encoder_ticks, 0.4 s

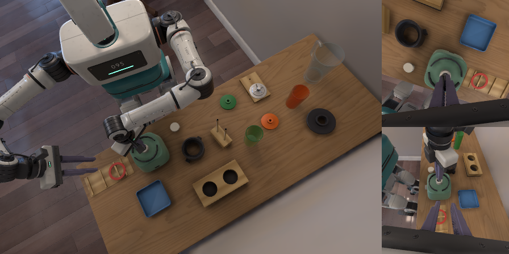R joints 101 61 -80 97 -56 87 -49, 451 -205 268, 0 54 -84, 100 0 0, 30. L joints 101 6 -90 89 -79 91 -58, 410 -40 161, 0 0 -100, 64 -77 0, 4. Torso joints 284. Base. Camera 712 188 1067, -33 -1 -95, 30 95 -11
3202,2740,1135,3147,1406,3042,1495,30,3201,2121,1022,3061,1154,3085,1392,4,284,0,0,2048

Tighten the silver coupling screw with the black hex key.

3202,2740,1135,3145,1406,3043,1494,30,3174,2121,1047,3064,1124,3105,900,0,284,0,0,2048
